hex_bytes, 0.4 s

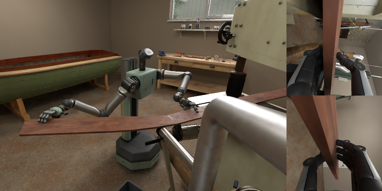R -641 569 881, -26 11 -96, -3 -99 -11, 7, tips 0 -13 144, 23 12 145, 0 12 145, -23 12 145. L 410 569 1045, 44 14 -89, 7 -99 -13, 7, tips 0 13 144, 23 -12 146, 0 -12 146, -23 -12 147. Camera 1496, 1 38 92, 100 -2 0

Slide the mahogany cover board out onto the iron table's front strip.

81380A7FE800804800FFF8008008008008008008008008008008008008997C16377FA885800FFF800800800800800800800800800800800800
